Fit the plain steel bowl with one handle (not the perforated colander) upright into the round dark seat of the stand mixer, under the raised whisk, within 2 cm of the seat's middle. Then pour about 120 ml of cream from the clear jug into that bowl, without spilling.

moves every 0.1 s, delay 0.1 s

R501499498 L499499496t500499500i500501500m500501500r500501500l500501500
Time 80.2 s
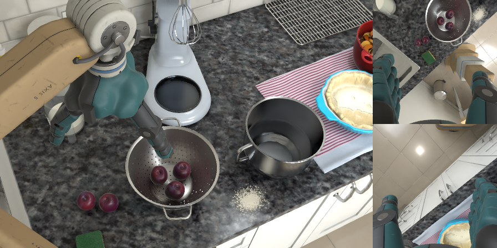C554 R664735385500600500405500532157t500404681i543593684m514593684r486593684l457593684e649696308 L478672367500600500595500468156t500597680i543407683m514407683r486407683l457407683e422638315

L499500496500498499500
R500498498 L500501497499494498500
L501503497498487497500t500498501i500501500m500501500r500501500l500501500
L502505499496480495500t500494503i500503501m500503501r500503501l500503501
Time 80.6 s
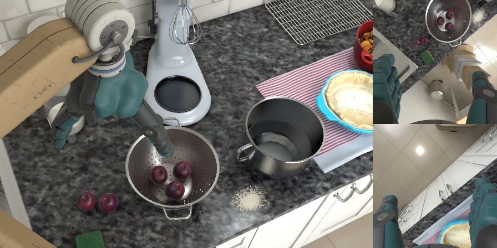C554 R664735385500600500405500532157t500404681i543593684m514593684r486593684l457593684e649696308 L478673367502600498597498474156t500595680i543408684m514408684r486408684l457408684e422638314

L504507501495476494500t500496500i500502500m500502500r500502500l500502500
L507509502495475494500t500491503i500503501m500503501r500503501l500503501
L509509503494474494500t500501498i500501499m500501499r500501499l500501499
L510509505494474494500t500499498i500504499m500504499r500504499l500504499
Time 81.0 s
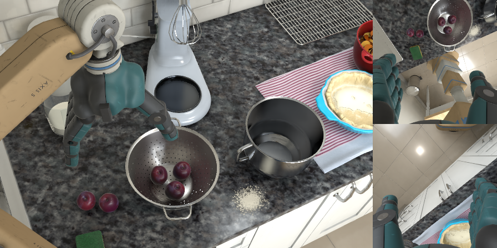C554 R664735385500600500405500532157t500404681i543593684m514593684r486593684l457593684e649696308 L481677369512599493599489512153t500589682i543411684m514411684r486411684l457411684e422642316

L512510507493474494500t500500498
L513511508493474495500t500497499i500505500m500505500r500505500l500505500
L514513510493474495500t500497499i500505500m500505500r500505500l500505500
L516514511492474495500t500496499i500505500m500505500r500505500l500505500
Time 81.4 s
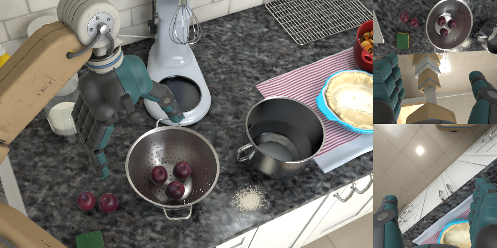C554 R664735385500600500405500532157t500404681i543593684m514593684r486593684l457593684e649696308 L487682374524596489584485551147t500588681i543416683m514416683r486416683l457416683e424653321

L517515512492474496500t500496500i500505500m500505500r500505500l500505500
L518516513492474496500t500495500i500505500m500505500r500505500l500505500
L519517514491475496500t500495500i500505500m500505500r500505500l500505500
L521517515490475497500t500495500i500505500m500505500r500505500l500505500
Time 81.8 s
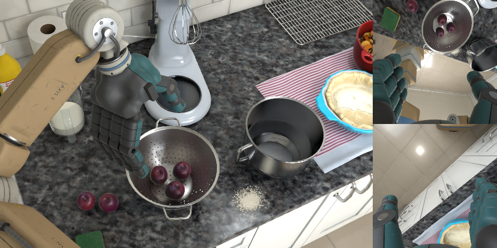C554 R664735385500600500405500532157t500404681i543593684m514593684r486593684l457593684e649696308 L494689379534593488560488579137t500584681i543421684m514421684r486421684l457421684e428665327

L523517517490475497500t500496500i500505500m500505500r500505500l500505500
L524517518490474497500t500495500i500505500m500505500r500505500l500505500
L524518518490474498500t500491500i500505500m500505500r500505500l500505500
L524517518489475498500t500496500i500505500m500505500r500505500l500505500
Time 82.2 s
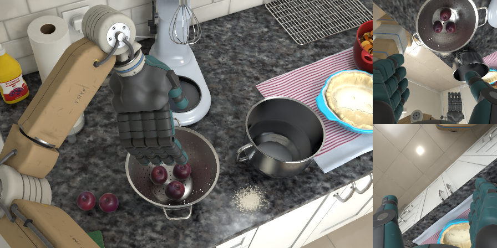C554 R664735385500600500405500532157t500404681i543593684m514593684r486593684l457593684e649696308 L505698389544589488520504598124t500578681i543428683m514428683r486428683l457428683e437679334

L524517518489475498500t500492500i500505500m500505500r500505500l500505500
L524517517489475498500t500496500i500505500m500505500r500505500l500505500
L525516517489475499500t500491500i500505500m500505500r500505500l500505500
L526515517489475499500t500496500i500505500m500505500r500505500l500505500
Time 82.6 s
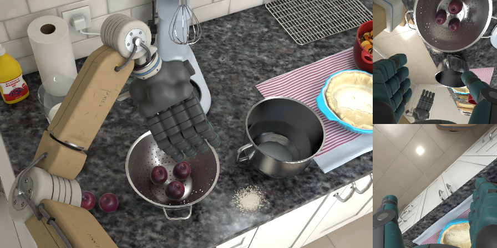C554 R664735385500600500405500532157t500404681i543593684m514593684r486593684l457593684e649696308 L516706397550586489483522596112t500571681i543434683m514434683r486434683l457434683e448690339

L527515517488475499500t500491500i500505500m500505500r500505500l500505500
L527513518488475499500t500496500i500505500m500505500r500505500l500505500
L528512518489475499500t500491500i500505500m500505500r500505500l500505500
L529511518489475499500t500495500i500505500m500505500r500505500l500505500
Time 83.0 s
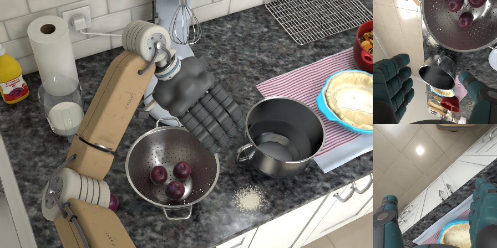C554 R664735385500600500405500532157t500404681i543593684m514593684r486593684l457593684e649697308 L528714406555583493449540577100t500565681i543439683m514439683r486439683l457439683e460697343

L529510517489475499500t500491500i500505500m500505500r500505500l500505500
L529509516488475500500t500495500i500506500m500506500r500506500l500506500
L527510514488475500500t500491500i500505500m500505500r500505500l500505500
L524512512488475501500t500495500i500506500m500506500r500506500l500506500
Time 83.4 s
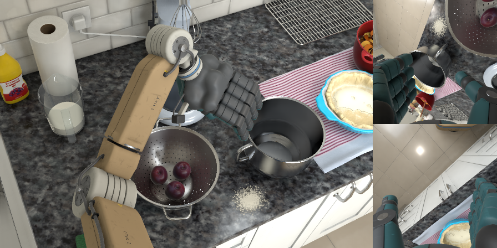C554 R664735385500600500405500532157t500404681i543593684m514593684r486593684l457593684e649697308 L541719414557582498426552544087t500558681i543445683m514445683r486445683l457445683e473702346

L519515510489476501500t500496500i500505500m500505500r500505500l500505500
L514517508489477502500t500495500i500505500m500505500r500505500l500505500
L508516504490482502500i500505500m500505500r500505500l500505500
L505512501493488501500t500495500i500505500m500505500r500505500l500505500
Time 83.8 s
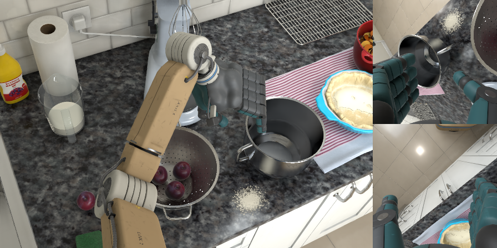C554 R664735385500600500405500532157t500404681i543593684m514593684r486593684l457593684e648697308 L548727419554584502416554505076t500553681i543451683m514451683r486451683l457451683e482705347

L502507499497493501500t500495500i500504500m500504500r500504500l500504500
L500502498t500495499i500502500m500502500r500502500l500502500
Lt500487498i500505500m500505500r500505500l500505500
Lt500497500i500501500m500501500r500501500l500501500
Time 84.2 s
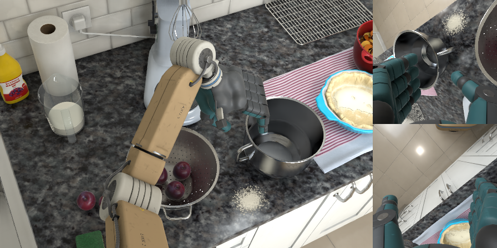C554 R664735385500600500405500532157t500404681i543593684m514593684r486593684l457593684e648697308 L549730419553585503415553495067t500548680i543455683m514455683r486455683l457455683e485707346

Lt500501500
hold
hold
L500496497
Lt500501500
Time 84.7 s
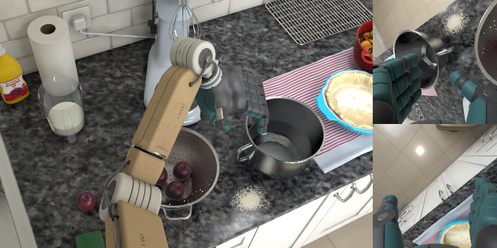C554 R664735385500600500405500532157t500404681i543593684m514593684r486593684l457593684e649697308 L549730419553585503415553495064t500546680i543456683m514456683r486456683l457456683e485707346

hold
L501498498
hold
Lt500498500i500502500m500502500r500502500l500502500
L502503499i500501500m500501500r500501500l500501500
L504509500t500499500
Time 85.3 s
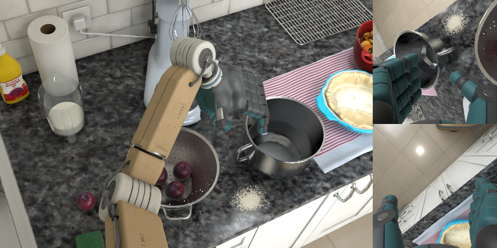C554 R664735385500600500405500532157t500404681i543593684m514593684r486593684l457593684e648697308 L549730419553585503415553495064t500546680i543457684m514457684r486457684l457457684e484707346

L507519501t500495500i500505500m500505500r500505500l500505500
L509526503500499500500t500494500i500507500m500507500r500507500l500507500
L509529502t500489500i500511500m500511500r500511500l500511500
L507526501t500494499i500502499m500502499r500502499l500502499
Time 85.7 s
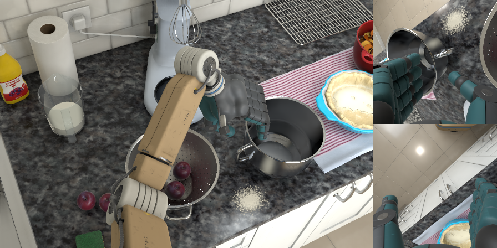C554 R664735385500600500405500532157t500404681i543593684m514593684r486593684l457593684e648697308 L552740421553585503415553495055t500542680i543462684m514462684r486462684l457462684e488710345

L506523499t500499500i500501500m500501500r500501500l500501500
L504521499t500496500i500505500m500505500r500505500l500505500
L503516498t500491500i500511500m500511500r500511500l500511500
L502508498t500495500i500501500m500501500r500501500l500501500
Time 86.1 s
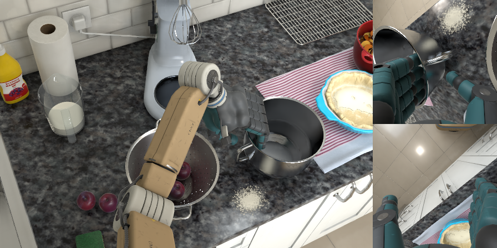C554 R664735385500600500405500532157t500404681i543593684m514593684r486593684l457593684e648697308 L554751421553585503415553495044t500537680i543467683m514467683r486467683l457467683e491713343

L501502498t500486497i500504499m500504499r500504499l500504499
Lt500477493i500508498m500508498r500508498l500508498
Lt500473490i500512497m500512497r500512497l500512497
Lt500483494i500508498m500508498r500508498l500508498
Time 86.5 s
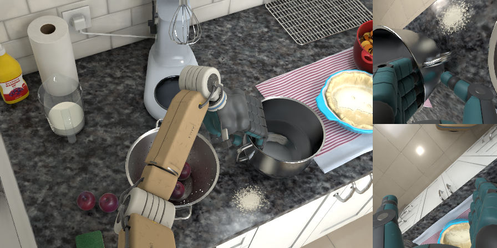C554 R664735385500600500405500532157t500404681i543593684m514593684r486593684l457593684e648697308 L555752421553585503415553495021t500521677i543475682m514475682r486475682l457475682e492714342

Lt500487495i500507498m500507498r500507498l500507498
Lt500493498m500505499r500505499
Lt500491497i500509498m500508498r500508498l500509498
Lt500490497
Lt500487495i500509498m500509498r500509498l500509498
hold
Lt500486494i500510497m500509497r500509497l500510497
Lt500485494m500510497r500510497
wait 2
L499494498
L499487498500498499500
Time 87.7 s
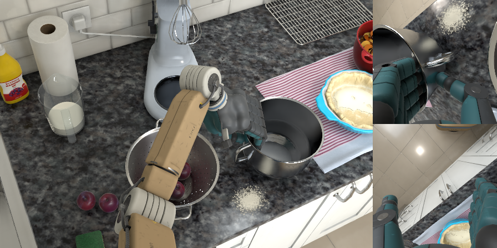C554 R664735385500600500405500532157t500404681i543593684m514593684r486593684l457593684e649697308 L555752421553585503415553495009t500515675i543480682m514480682r486480682l457480682e492714342

L497476496500495499500
L493467494500492499500
L486464494501488498500
L478464496501485498500
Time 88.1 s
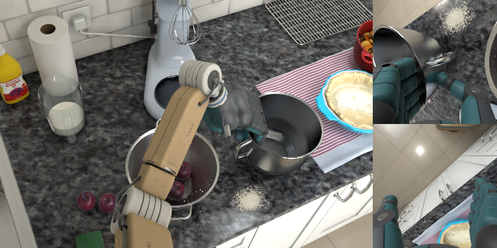C554 R664735386500600500405500532157t500404681i543593684m514593684r486593684l457593684e649697308 L553745420551586507415552488010t500515675i543480682m514480682r486480682l457480682e489714342

L471469501500484497500
L466476505500484496500
L462483510501485495500
L460486513502486495500
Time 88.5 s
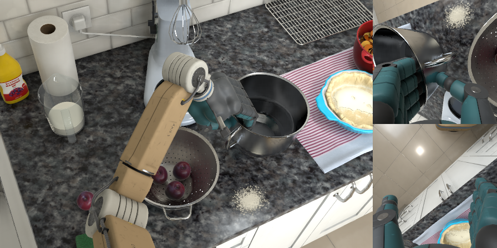C554 R664735385500600500405500532157t500404681i543593684m514593684r486593684l457593684e649697308 L541733421549585520421553468010t500515675i543480682m514480682r486480682l457480682e476712340

L459489515502487496500
L460491516502489496500
L461492518503491497500
L462493518503492497500
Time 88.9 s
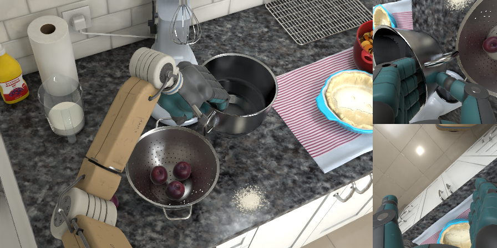C554 R664735385500600500405500532157t500404681i543593684m514593684r486593684l457593684e649697308 L523730429547583530431556454010t500515675i543480682m514480682r486480682l457480682e462707338

L461495519503492497500
L460497521503493497500
L461498522503494497500
L465499524504495497500
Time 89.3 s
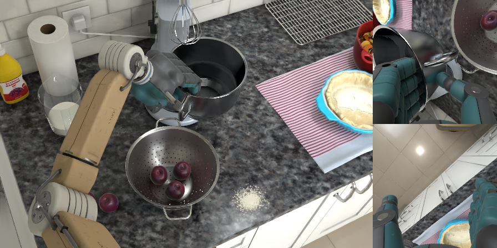C554 R664735385500600500405500532157t500404681i543593684m514593684r486593684l457593684e649697308 L505729439546581537438559448010t500515675i543480682m514480682r486480682l457480682e454701337

L471504526504496497500
L477510526504497497500
L487516522
L496518516504499498500
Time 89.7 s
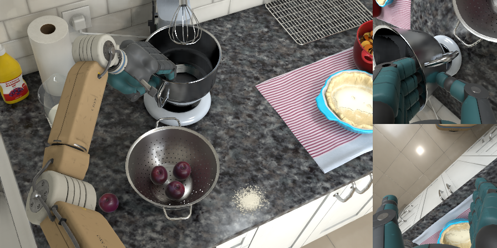C554 R664735385500600500405500532157t500404681i543593684m514593684r486593684l457593684e649697307 L492733451546579541443562446010t500515675i543480682m514480682r486480682l457480682e455696341

L502514509
L503507502503499498500
L504501498
hold
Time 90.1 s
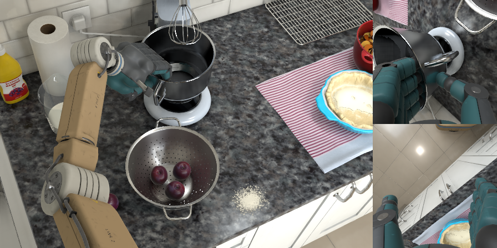C554 R664735385500600500405500532157t500404681i543593684m514593684r486593684l457593684e649697307 L490740457547577543445564446010t500515675i543480682m514480682r486480682l457480682e460696344

hold
L501495498503500498500
hold
hold
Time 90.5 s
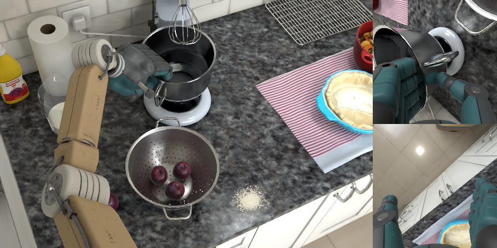C554 R664735385500600500405500532157t500404681i543593684m514593684r486593684l457593684e649697307 L491741457547577544445564446010t500515675i543480682m514480682r486480682l457480682e460696344

L504499496502500498500
L506503495503500497500
L506506495
L504507495
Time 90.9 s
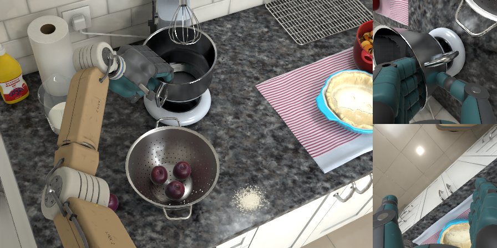C554 R664735385500600500405500532157t500404681i543593684m514593684r486593684l457593684e649697307 L492743457548576545445565447010t500515675i543480682m514480682r486480682l457480682e460698343

L500505493
L496502491
L494497492
L494496492502500499500
